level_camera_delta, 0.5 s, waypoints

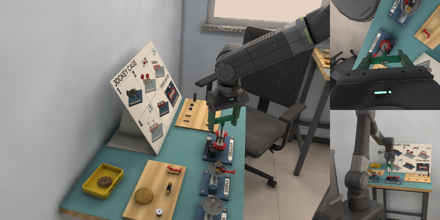R 191 503 720, 0 100 0, -93 1 -36, 75. Base. Camera 635, 0 53 85, 100 -1 0

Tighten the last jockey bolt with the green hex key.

R500496500500552500490 B500500500
